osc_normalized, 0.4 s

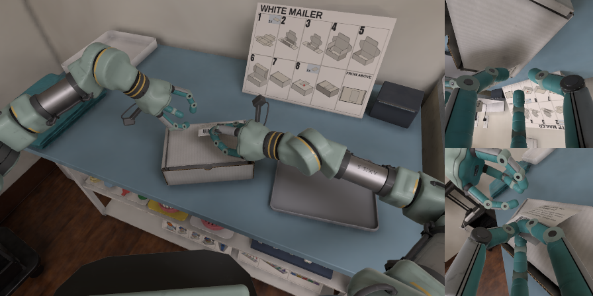R 517 -107 1019, 56 78 -27, 22 -45 -87, 0, tips 0 -6 145, 8 1 147, -4 6 146. L 591 -29 1019, 22 -53 -82, 65 71 -29, 31, tips 0 23 147, 21 -12 147, -20 -12 146. Base. Camera 41 -126 1511, 65 1 -76, -6 -100 -6

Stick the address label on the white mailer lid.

[-0.005, 0.002, -0.188, 0.000, 0.000, 0.000, 0.88, 0.000, 0.000, 0.000, 0.000, 0.000, 0.000, 0.000, 0.000, 0.000, 0.008, -0.169, -0.078, 0.000, 0.000, 0.000, 0.56, 0.000, 0.000, 0.000, 0.000, 0.000, 0.000, 0.000, 0.000, 0.000, 0.000, 0.000, 0.000]
